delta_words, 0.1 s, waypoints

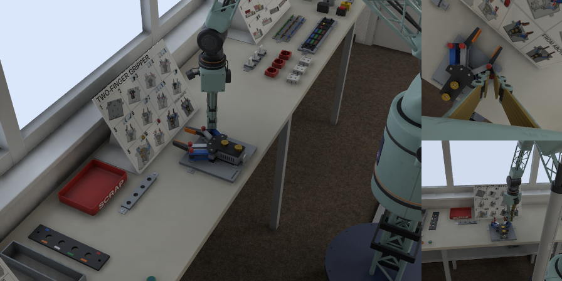R 8 1224 1547, 0 100 0, -4 0 100, 14. Base. Camera 2105, 0 65 76, 100 0 0

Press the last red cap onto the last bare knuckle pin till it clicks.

R down 9 tipaway 0 close 14 B500500500
